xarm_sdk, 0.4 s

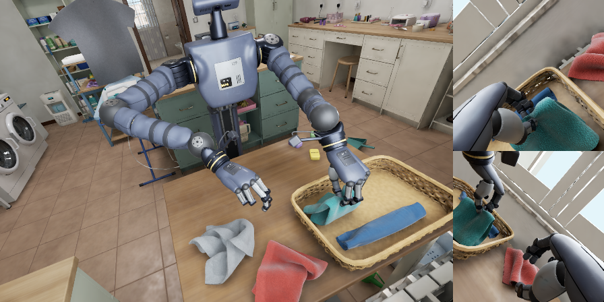R 672 -159 124, 39 18 -90, 82 39 43, 40, tips 15 19 124, 24 74 125, 6 75 125, -10 40 66, -22 39 59. L 738 57 95, 10 0 -100, -100 3 -10, 3, tips 18 -41 122, 24 -60 125, 6 -58 124, -10 -43 56, -22 -41 51. Base. Camera 1017 -300 584, -78 19 -59, 34 93 -15
right.set_servo_cartesian([671.6, -158.6, 123.7, 154.8, 0.2, 115.4])
right.set_gripper_position(354)
right.move_thumb(15.0, 19.4, 124.4)
right.move_index(23.6, 74.1, 125.2)
right.move_middle(6.4, 74.8, 125.1)
right.move_ring(-9.6, 40.3, 66.2)
right.move_little(-21.6, 39.5, 59.4)
left.set_servo_cartesian([738.5, 57.5, 94.6, -174.5, 0.0, -91.6])
left.set_gripper_position(30)
left.move_thumb(17.7, -41.0, 122.3)
left.move_index(24.1, -60.3, 125.3)
left.move_middle(5.7, -58.4, 124.4)
left.move_ring(-10.1, -43.1, 56.0)
left.move_little(-21.8, -41.4, 51.1)
base.move(0.0, 0.0, 0.0)

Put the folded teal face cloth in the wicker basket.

right.set_servo_cartesian([671.4, -158.5, 124.0, 154.8, 0.2, 115.4])
right.set_gripper_position(352)
right.move_thumb(15.2, 19.3, 124.4)
right.move_index(23.0, 73.3, 125.3)
right.move_middle(6.9, 74.7, 125.1)
right.move_ring(-9.7, 39.6, 65.7)
right.move_little(-21.2, 39.6, 59.0)
left.set_servo_cartesian([733.7, 57.8, 103.4, -174.2, -0.2, -91.6])
left.set_gripper_position(3)
left.move_thumb(17.5, -59.0, 114.0)
left.move_index(21.1, -47.2, 120.3)
left.move_middle(5.7, -47.4, 119.4)
left.move_ring(-10.3, -43.2, 55.9)
left.move_little(-21.4, -41.4, 51.1)
